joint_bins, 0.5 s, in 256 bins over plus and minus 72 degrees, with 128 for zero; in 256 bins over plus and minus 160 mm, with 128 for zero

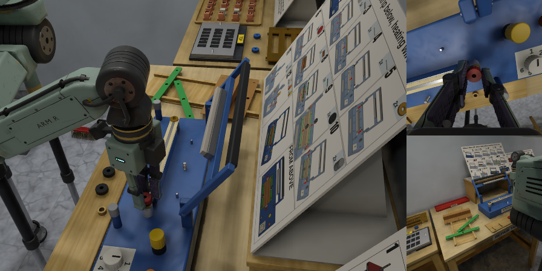R joints 87 84 -65 97 87 -116 26, 598 -351 113, -1 0 -100, -31 -95 1, 22. Torso joints 606. Base. Camera 793 -821 660, -13 76 -64, 99 14 -4

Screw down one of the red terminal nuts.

128 128 128 128 128 128 204 0 128 128 128 128
